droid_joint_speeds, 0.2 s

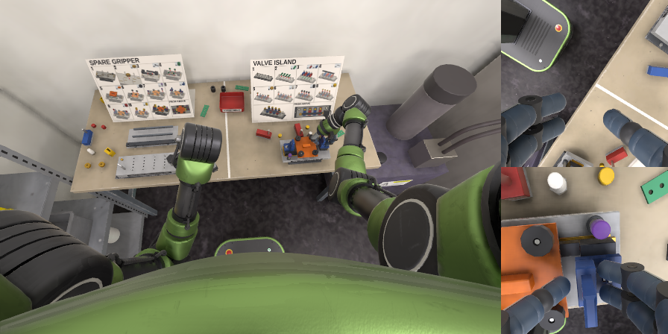R joints 22 23 62 33 -100 68, 560 -362 101, -1 -7 -100, 3 -100 7, 23, tips 0 -21 145, 12 20 147, -12 20 147. L joints -30 -4 141 -35 -109 -142, 382 114 349, -1 0 -100, 89 46 0, 32, tips 0 25 146, 12 -24 146, -12 -24 147. Torso joints 844. Base. Head -4 67. Camera 92 -5 965, 39 -3 -92, -7 -100 0

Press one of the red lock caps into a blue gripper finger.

[-0.08, -0.13, 0.80, 0.14, -0.41, 0.60, 0.81, 0.000, 0.000, 0.000, 0.000, 0.000, 0.000, 0.000, 0.000, 0.000, 0.00, 0.00, 0.01, 0.00, 0.00, 0.00, 0.75, 0.000, 0.000, 0.000, 0.000, 0.000, 0.000, 0.000, 0.000, 0.000, 0.000, 0.000, 0.000, 0.00, 0.00, 0.00]
